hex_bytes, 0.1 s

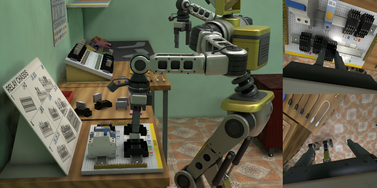R 217 311 2017, 0 100 0, 56 0 83, 110. L -23 440 1135, -9 100 0, -6 0 100, 28. Base. Camera 515, 0 28 96, 100 1 0

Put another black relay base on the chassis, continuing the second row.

8008008008008008000007EF804844800800800FE2800800800
